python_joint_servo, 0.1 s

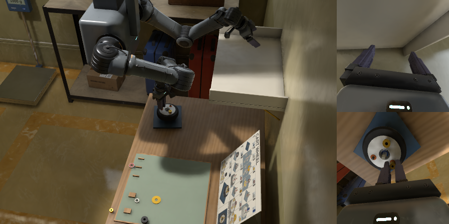R joints 71 -8 -120 105 -69 -25 48, 204 50 92, 0 0 -100, -43 -90 0, 17. L joints 46 12 -18 97 -28 -107 42, 662 243 462, 59 38 -71, -22 92 31, 94. Torso joints 619. Base. Camera 529 -1406 1459, -14 71 -69, 98 18 -2
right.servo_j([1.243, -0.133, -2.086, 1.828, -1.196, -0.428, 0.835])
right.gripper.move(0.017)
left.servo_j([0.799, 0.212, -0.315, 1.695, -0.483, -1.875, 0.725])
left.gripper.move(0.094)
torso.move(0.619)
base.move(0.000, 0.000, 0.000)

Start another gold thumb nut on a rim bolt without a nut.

right.servo_j([1.239, -0.132, -2.091, 1.822, -1.189, -0.433, 0.828])
right.gripper.move(0.009)
